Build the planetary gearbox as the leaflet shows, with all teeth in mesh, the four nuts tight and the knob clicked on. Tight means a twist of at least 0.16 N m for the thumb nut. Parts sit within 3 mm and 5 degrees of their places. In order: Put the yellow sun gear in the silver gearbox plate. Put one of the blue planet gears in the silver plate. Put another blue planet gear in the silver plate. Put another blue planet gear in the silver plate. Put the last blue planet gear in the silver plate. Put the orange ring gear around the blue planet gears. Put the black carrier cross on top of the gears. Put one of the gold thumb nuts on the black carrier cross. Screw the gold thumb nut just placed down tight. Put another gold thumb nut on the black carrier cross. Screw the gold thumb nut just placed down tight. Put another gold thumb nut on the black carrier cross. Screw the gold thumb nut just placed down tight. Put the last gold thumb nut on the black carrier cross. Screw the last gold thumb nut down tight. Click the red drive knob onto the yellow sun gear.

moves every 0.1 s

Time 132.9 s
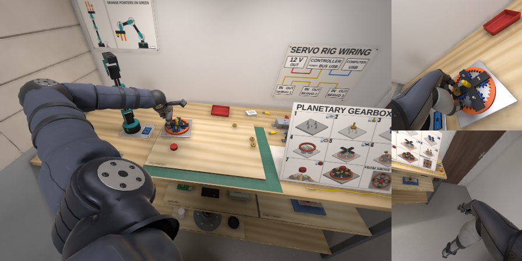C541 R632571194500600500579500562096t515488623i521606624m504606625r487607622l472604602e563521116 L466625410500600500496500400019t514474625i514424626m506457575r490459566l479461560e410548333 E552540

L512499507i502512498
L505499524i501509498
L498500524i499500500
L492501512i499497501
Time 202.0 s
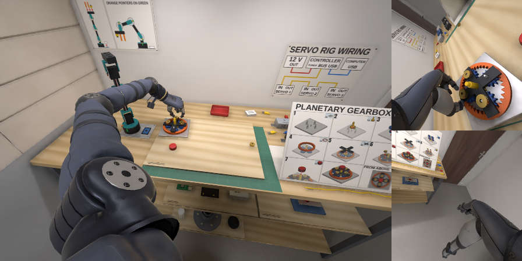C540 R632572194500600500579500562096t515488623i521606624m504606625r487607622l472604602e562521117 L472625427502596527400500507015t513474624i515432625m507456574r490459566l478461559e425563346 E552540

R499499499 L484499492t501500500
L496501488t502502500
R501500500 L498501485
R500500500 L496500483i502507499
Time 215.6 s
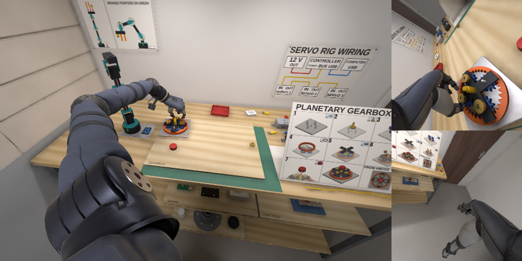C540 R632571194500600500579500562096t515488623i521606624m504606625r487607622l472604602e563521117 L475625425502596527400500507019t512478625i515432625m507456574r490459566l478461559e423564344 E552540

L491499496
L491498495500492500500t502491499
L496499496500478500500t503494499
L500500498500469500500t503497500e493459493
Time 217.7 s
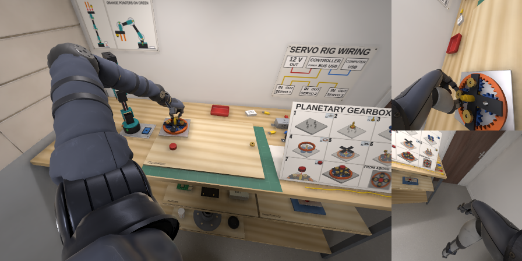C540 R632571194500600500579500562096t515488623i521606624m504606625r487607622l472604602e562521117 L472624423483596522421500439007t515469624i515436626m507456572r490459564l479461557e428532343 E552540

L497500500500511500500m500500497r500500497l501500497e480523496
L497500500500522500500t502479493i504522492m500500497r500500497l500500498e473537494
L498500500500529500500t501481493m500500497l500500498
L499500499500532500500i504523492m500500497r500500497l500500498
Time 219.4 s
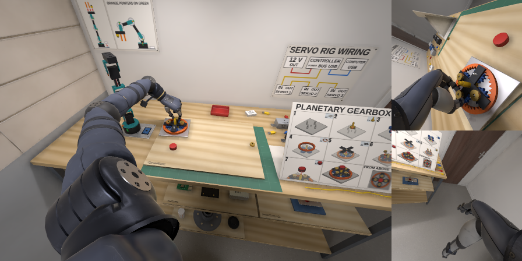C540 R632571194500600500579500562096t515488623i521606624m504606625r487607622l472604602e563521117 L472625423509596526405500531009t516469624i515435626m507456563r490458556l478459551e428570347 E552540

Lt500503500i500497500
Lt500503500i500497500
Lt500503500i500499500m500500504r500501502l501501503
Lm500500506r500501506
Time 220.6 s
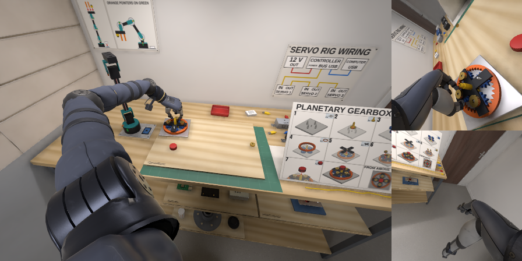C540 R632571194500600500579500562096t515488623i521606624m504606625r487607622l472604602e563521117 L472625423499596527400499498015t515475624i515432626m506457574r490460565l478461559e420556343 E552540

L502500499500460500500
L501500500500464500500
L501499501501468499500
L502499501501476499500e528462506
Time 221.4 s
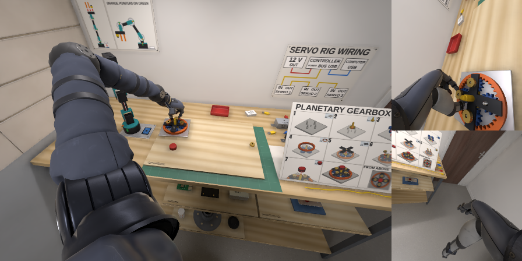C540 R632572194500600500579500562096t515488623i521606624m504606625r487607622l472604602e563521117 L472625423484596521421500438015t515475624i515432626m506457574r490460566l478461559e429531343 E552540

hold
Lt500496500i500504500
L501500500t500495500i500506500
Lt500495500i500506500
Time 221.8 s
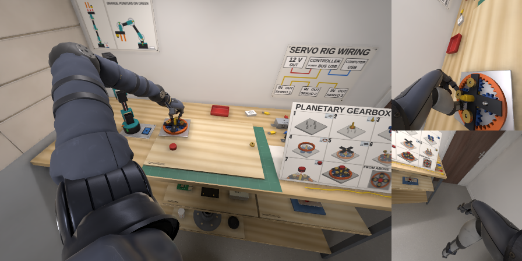C540 R632572194500600500579500562096t515488623i521606624m504606625r487607622l472604602e563521117 L472625423484596521421500438011t515472624i515434626m506457574r490460566l478461559e429531343 E552540

Lt500495500i500502500
L500500500t500497499i501505498
Lt501490497i502513496m500500498r500500498l501500498
Lt502482494i503521493m500500497r500500497
L499500500500502500500t502479493i503522492m500500497l501499497
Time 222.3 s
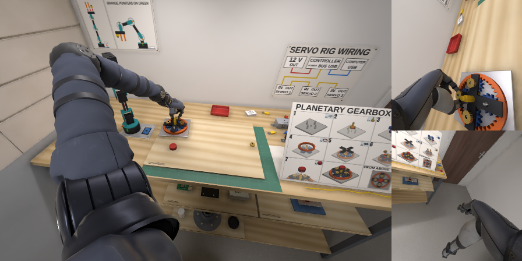C540 R632572194500600500579500562096t515488623i521606624m504606625r487607622l472604602e563521117 L472625423484596521421500439007t515469624i515438625m506457572r490460564l479461558e429531343 E552540

L498499500500512501500m500500497r500500497e480522495
L497499500500524501500m500500497r500500497l501500498e471539493
L497500500500531500500m500500497l500500498
L499500500500534499500t499482493i504522492m500500497r500500497l500500498
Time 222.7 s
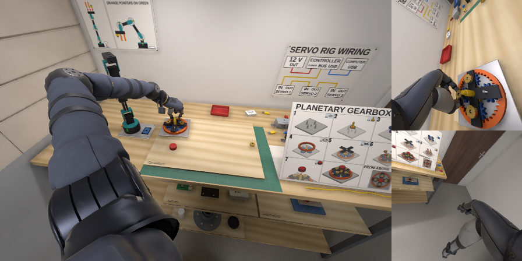C540 R632571194500600500579500562096t515488623i521606624m504606625r487607622l472604602e563521117 L472625423490596525407500463006t518468624i515437625m506457569r490460561l479460555e420545341 E552540

L499500500500534499500
L499499501500534500500m500500497r500499497l500499498
L498499501500533500500
L498500501500531500500m500500497r500499498l500499498
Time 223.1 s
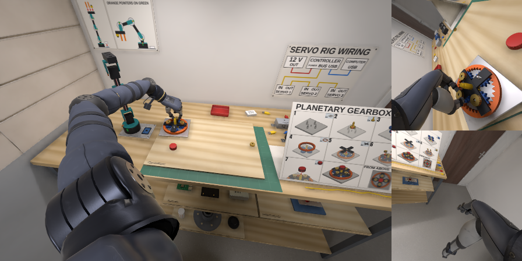C540 R632571194500600500579500562096t515488623i521606624m504606625r487607622l472604602e563521117 L472625424504596527401501512006t517468624i516438625m506456565r490459558l478459553e422564344 E552540

L499500500500521500500
hold
Lt498481494m500499499r500499499l500499499
L499500500500500501500t497486496i502515495
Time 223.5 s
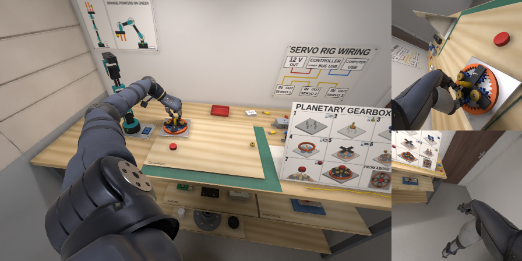C540 R632571194500600500579500562096t515488623i521606624m504606625r487607622l472604602e563521117 L472625424509596526405501531007t517469624i516438625m506456563r490458557l478458551e428571346 E552540

Lt497492498i501510497m500499499
Lr499499499
Lt498493498i501509497
L500500501t500497499i501504499r500499500
Lt501500500i500499500r501501500
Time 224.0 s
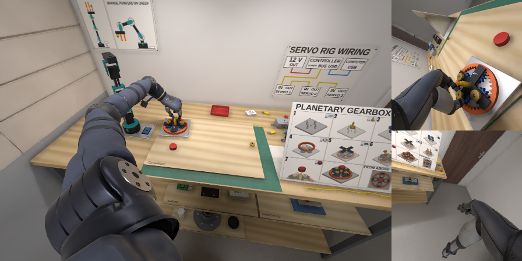C540 R632571194500600500579500562096t515488623i521606624m504606625r487607622l472604602e563521117 L472625424509596526405500531008t516469624i515437626m506455563r490457556l478458551e428571347 E552540

Lt500502500i500498500
Lt500503500i500497500
Lt500504500i500497500
Lt500502500
Lt500502500i500498500m500501505r500502502l500501501
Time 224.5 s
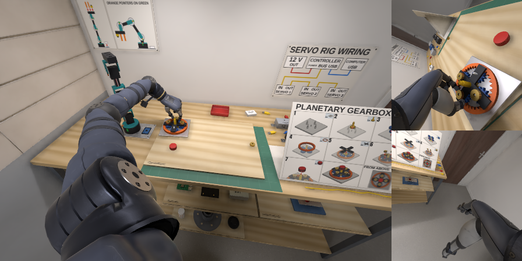C540 R632571194500600500579500562096t515488623i521606624m504606625r487607622l472604602e563521117 L472625424509596526405500531014t516473624i515434626m506455563r491459556l478458551e429571346 E552540

Lt499501500m500501506r499501506l501502505
Lm500500506r499501505l500502503
L500500500500498500500m500500503l501502505
L500499500500486500500m500500502r500499504l500501504
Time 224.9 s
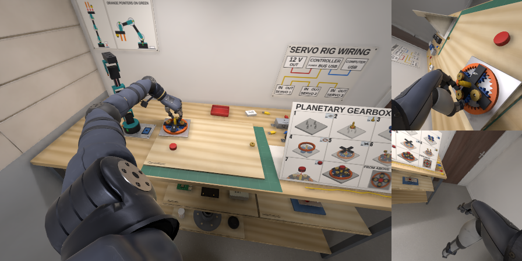C540 R632571194500600500579500562096t515488623i521606624m504606625r487607622l472604602e563521117 L472625424508596526405500530015t516474624i515432626m506456569r490460561l478460555e428571346 E552540

L500498499500473500500m500500502
L501498497500465500500m500500502r500499503e476442489
L503500497500461500500m500500502r500500502l501500502
L502501499500460500500m500500502
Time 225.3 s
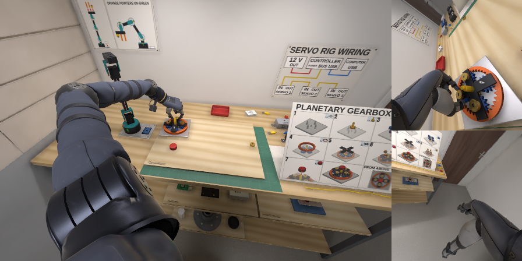C540 R632571194500600500579500562096t515488623i521606624m504606625r487607622l472604602e563521117 L472624424495596527401499484015t515474624i515432626m507456571r490459565l478461559e420552342 E552540

L501501501500465500500m500500502
L500499502501469499500m500500502e519458504
L502499501501475499500m500500502
L504500499500486499500
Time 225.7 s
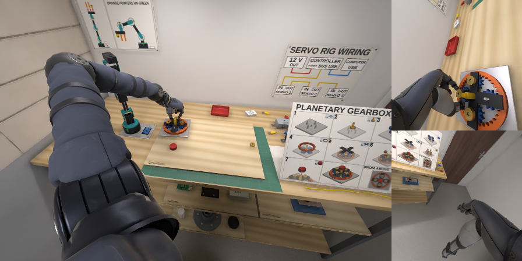C540 R632571194500600500579500562096t515488623i521606624m504606625r487607622l472604602e563521117 L472625424484596523417500444015t515474624i515432626m507457573r490459566l479461560e427534343 E552540

hold
hold
hold
hold
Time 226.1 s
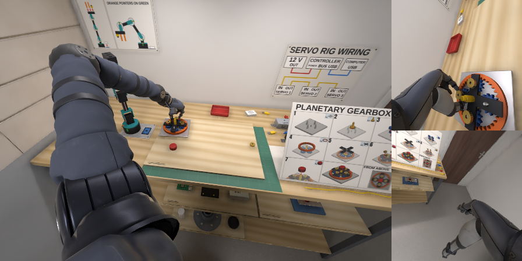C540 R632571194500600500579500562096t515488623i521606624m504606625r487607622l472604602e563521117 L472625423484596521421500438015t515474624i515432626m507457574r490459566l479461560e429532343 E552540

Li500503500
Lt500496501i500506500
hold
Lt499496500i500506500
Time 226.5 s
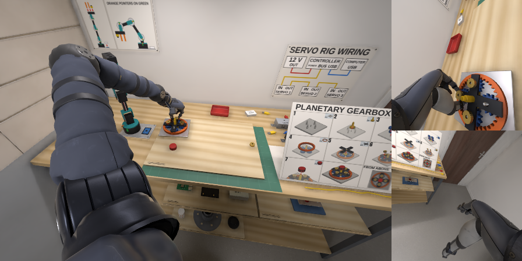C540 R632572194500600500579500562096t515488623i521606624m504606625r487607622l472604602e563521117 L472625423483596521421500438011t516472625i515436626m507457574r490459566l479461560e428532343 E552540

L499500500t500494500i500501500
Lt500494498i501507498l500500499
Lt501486496i502515495m500500497r500500498l500500498
Lt502480493i504523492r500500497l500500497
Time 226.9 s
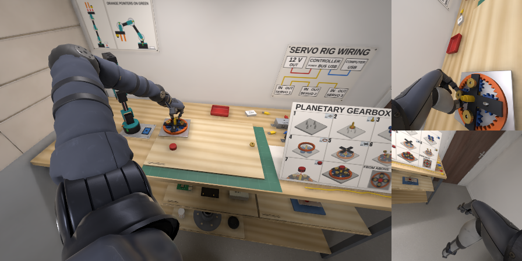C540 R632572194500600500579500562096t515488623i521606624m504606625r487607622l472604602e563521117 L472625423484596521421500438008t515470624i515437626m507456574r490459565l479461559e428532343 E552540

Lt502479492i504523491m500500497l501500497
Lt501483494i502518493m500500497r500500497
Lt501490497i500512496m500500497r500500497l501499497
Lt501491498i501511497m500500497
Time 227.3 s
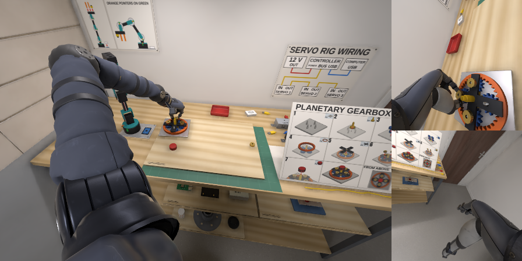C540 R632572194500600500579500562096t515488623i521606624m504606625r487607622l472604602e563521117 L472625423484596521421500438007t515469624i515438626m507456569r490459562l479461556e428532343 E552540

Lt501490497i502512496m500500497r500500497l500500498
Lt501491498i502511497m500500497l500500498
Lt500491498m500500497r500499497l500500498
L498499500500508501500m500500497l500499498
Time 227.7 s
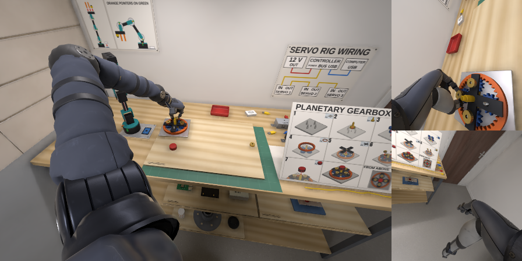C540 R632572194500600500579500562096t515488623i521606624m504606625r487607622l472604602e563521117 L472625423483596521421500438007t516469624i516437626m507456566r490459558l479460553e428532343 E552540

L497499500500520501500e473534493
L497500500500528500500t500491497i501513496m500499498r499499499l500499499
L498501499500532499500t500490497i502516495l500499499
L500500499500533499500t499489496i503519493r500499499
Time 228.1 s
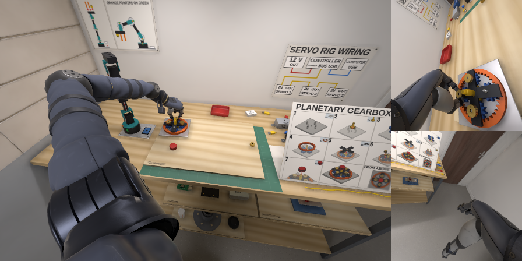C540 R632571194500600500579500562096t515488623i521606624m504606625r487607622l472604602e563521117 L472625424492596526405500470006t517467624i515436626m507455563r490458557l478459551e419548341 E552540

L500499499500534500500t499487496i504521493r500499499
L499499500500534500500t498492498i502514496
L498499500500533500500t498493498i501511496
L498500499500527500500t498491498i501512496
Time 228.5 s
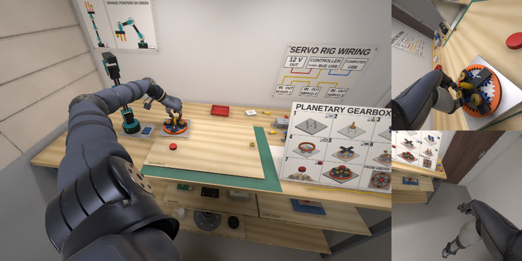C540 R632571194500600500579500562096t515488623i521606624m504606625r487607622l472604602e563521117 L472624424505596527402500518007t517469624i515437626m507455563r490457556l478459551e424566345 E552540

L500500499499514500500t498489497i503515495
Lt498487496i503517494
Lt498485495i503519493
Lt498482494i504521492
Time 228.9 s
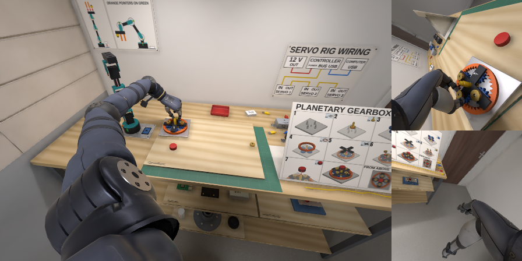C540 R632571194500600500579500562096t515488623i521606624m504606625r487607622l472604602e563521117 L472625424509596526405501530007t517469624i515438625m507455563r490457556l478459551e428571346 E552540

Lt499490497i502512496
Lt500499500i500501500
L500499499500501500500t500502500i499498500
Lt500503500i500497500
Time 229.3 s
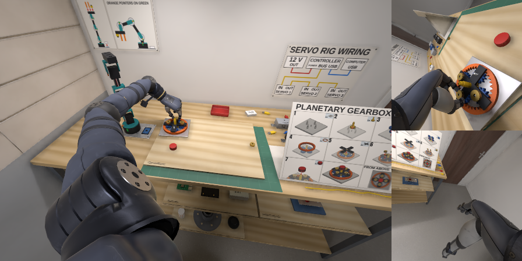C540 R632571194500600500579500562096t515488623i521606624m504606625r487607622l472604602e563521117 L472624424509596526405501531009t518470624i515436626m507455563r490457556l478459551e428571346 E552540

L500500500t500503500i500497500
Lt500503500i500496500
Lt499502500m500500502r500501502l500501501
Lt498502500m500501506r500503503l501503503
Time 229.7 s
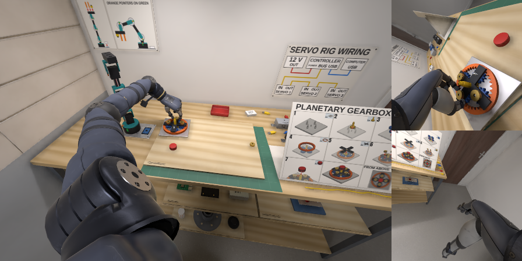C540 R632571194500600500579500562096t515488623i521606624m504606625r487607622l472604602e563521117 L472624424509596526405501531014t517473624i515432626m507455563r490458556l478459551e428571347 E552540

Lr500502506l500502505
Lm499500506r500501504
Lr500500503l500500502
Lm500499503r500500502l501500502
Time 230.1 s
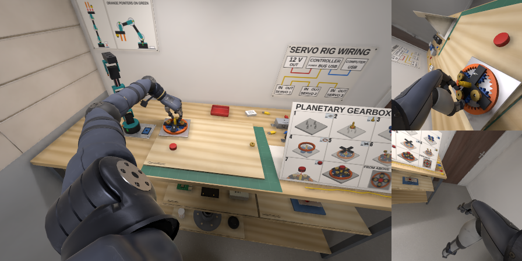C540 R632571194500600500579500562096t515488623i521606624m504606625r487607622l472604602e563521117 L472624424509596526405501531016t516474624i515431626m506456570r490460562l478461556e429571347 E552540

L500499500501492500500m500500502r500500502
L500499500501477500500m500500502r500500502
L501499498500465500500m500500502r500500502l500500502
L502499497499459500500t499500500m500500502r500500502
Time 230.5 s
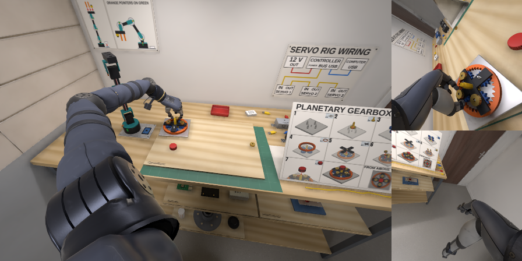C540 R632571194500600500579500562096t515488623i521606624m504606625r487607622l472604602e563521117 L472624424501596527400500503016t516474624i515431626m506456573r490460564l479461558e421558343 E552540

L502500499500458500500r500500502l500500502
L502500501500462500500
L501500501500467500500
L502500501501473499500
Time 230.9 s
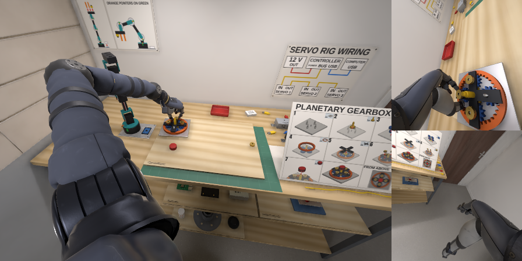C540 R632571194500600500579500562096t515488623i521606624m504606625r487607622l472604602e563521117 L471624423485596523414499449016t515474624i515431626m506456574r490460566l479461560e424537342 E552540

L503500500501485499500
hold
hold
L499500500
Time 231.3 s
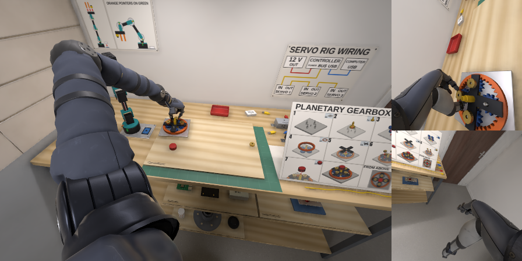C540 R632571194500600500579500562096t515488623i521606624m504606625r487607622l472604602e562521117 L472624423483596521421500438016t515474624i515431626m506456574r490460566l479461560e430530344 E552540

hold
Lt500498500i500503500
Lt500495500i500506500
Li500506500
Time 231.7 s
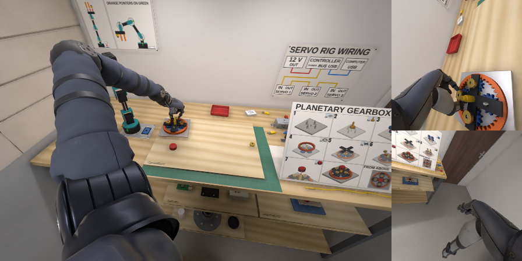C540 R632571194500600500579500562096t515488623i521606624m504606625r487607622l472604602e562521117 L472624423483596521421500438013t515473624i515434626m506456574r490460566l479461560e430530344 E552540

Lt500495500i500507500
Lt500496500i500503500
L500500499t500498500i501505499
Lt501490497i502512496m500500498r500500498l500500498
Lt502483494i504520493m500500497r500500497l501500497
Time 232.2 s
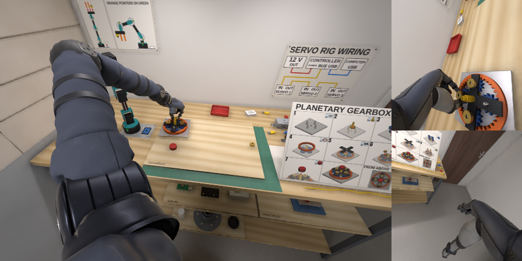C540 R632571194500600500579500562096t515488623i521606624m504606625r487607622l472604602e563521117 L472624423483596522421500438007t515469624i515437626m506456573r490460565l478461559e430530343 E552540

Lt502480492i504523491m500500497
Lt502479493i504524491m500500497r500500497l501499497
Lm500500497r500500497
Lm500500497l501500498
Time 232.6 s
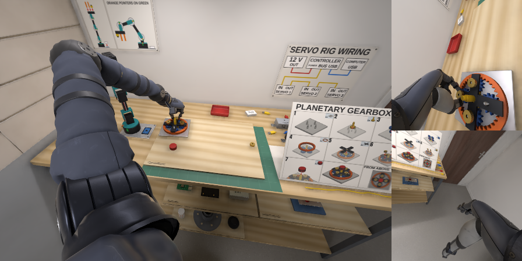C540 R632571194500600500579500562096t515488623i521606624m504606625r487607622l472604602e563521117 L472624423483596522421500438006t516468624i520438626m506456569r490460561l479460555e430530343 E552540

Lm500500497r500500497l500500498
hold
Lt503479492m500500497r500499497l500500498
L499500499500509501500
L498500498500522501500m500500497r500499498l500499498e468539494
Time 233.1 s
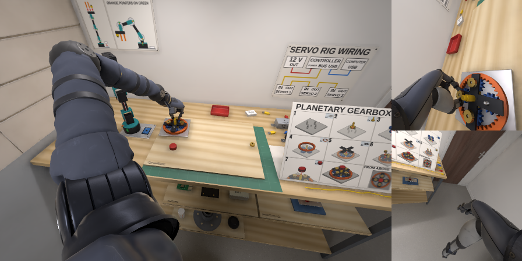C540 R632572194500600500579500562096t515488623i521606624m504606625r487607622l472604602e562521117 L472624423484596523419500442006t517468624i521438626m506456565r490459558l479460553e427532343 E552540

L498501498499530500500
L499501499499534500500
L499501499500535500500t500481493i499525489m500499499r499499499l500499499
L499500502500534500500
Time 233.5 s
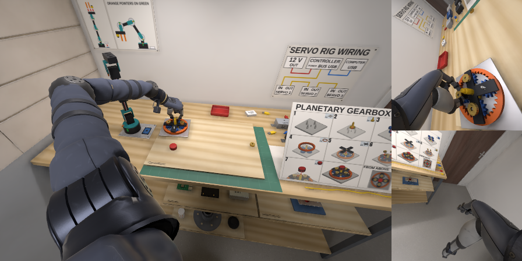C540 R632571194500600500579500562096t515488623i521606624m504606625r487607622l472604602e563521117 L472624423494596526402500478004t518467624i522439626m506456563r490459557l478459551e419551342 E552540

L498500503500534500500
L497500504501533499500t498482494i495514494r500499499
L499499503500525499500
Li497511495
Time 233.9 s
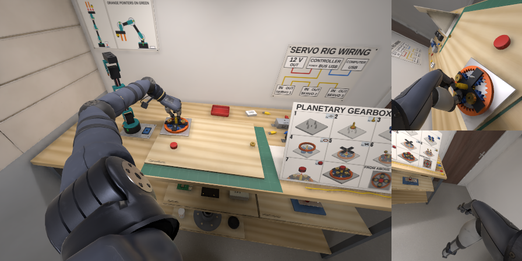C540 R632571194500600500579500562096t515488623i521606624m504606625r487607622l472604602e563521116 L472625423508596526404501528000t516457621i519450622m506455563r490457556l478459551e427570346 E552540

L502499501500503500500t501490496i500511495
Li501512495
Lt502488495
hold
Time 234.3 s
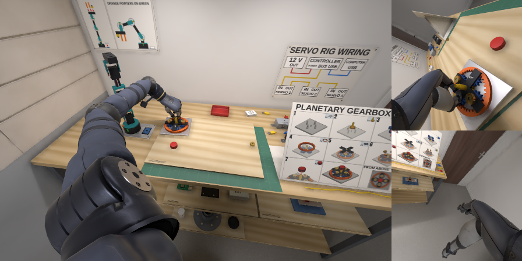C540 R632571194500600500579500562096t515488623i521606624m504606625r487607622l472604602e563521117 L472625423509596525405500531000t515458622i517452622m506455563r490457556l478459551e429571347 E552540

Lt502486495i502512495
Lt502490496i501508496m500500501r500500501l500500501
L501499502t501501500i499496500m500501505r500500503l500501503
Lt500513502i498483502m500501508r500502508l501502507
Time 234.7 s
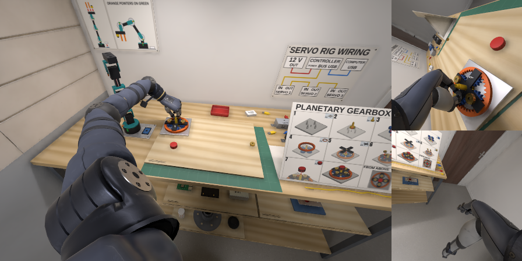C540 R632571194500600500579500562096t515488623i521606624m504606625r487607622l472604602e563521117 L472625423509596525405500531000t515459622i517452622m507455564r490457557l478459552e428571347 E552540

Lt500516502i497480503r500502506l501502507
L502499502t500513502i497478504m500500503r500501503
Li497482502m500500502r500500502
Li499496501m500500502r500500502l500500502
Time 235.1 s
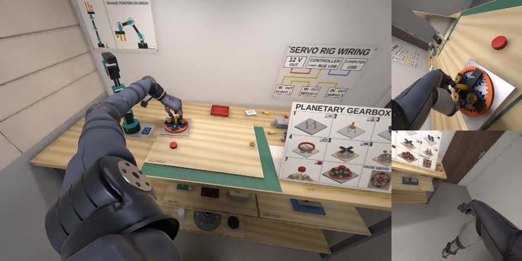C540 R632572194500600500579500562096t515488623i521606624m504606625r487607622l472604602e562521117 L472625423509596526405501531016t515474624i515429625m507456571r490459563l479461558e428571346 E552540

R500500500 L498499500i500502500
Li501505500m500500502r500500502l500500501
R500500501
L501500504
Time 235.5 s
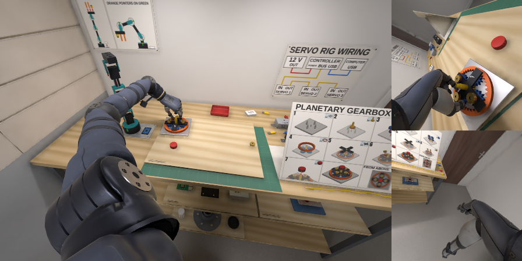C540 R632572195500600500579500562096t515488623i521606624m504606625r487607622l472604602e563521117 L472624424509596526405501531016t515475624i515431626m507456573r490459565l479461560e428571346 E552540

R500500500 L504500509
L505500509501490501500
R500500499 L505500505500475501500e475477490
L502499500500465500500
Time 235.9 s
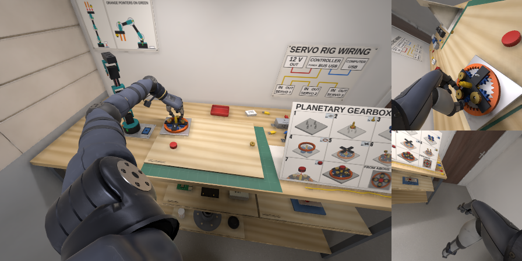C540 R632571194500600500579500562096t515488623i521606624m504606625r487607622l472604602e562521116 L473625427503596527401499515016t515475624i515431626m507456574r490459566l479461560e427569346 E552540

L502499498500462499500
L503500498500463500500
L503501500500466500500
L502501501500470499500
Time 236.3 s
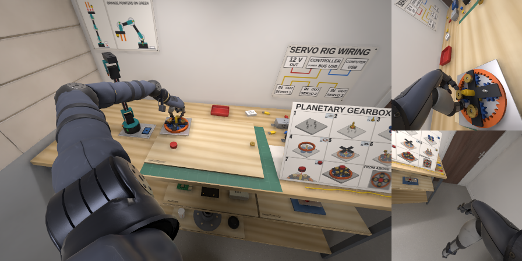C540 R632571194500600500579500562096t515488623i521606624m504606625r487607622l472604602e562521117 L473624426489596525407499463016t515475624i515431626m507456574r490459566l479461560e419553342 E552540

L501500500501474499500
L501499500501482500500
L501499500500492500500
hold
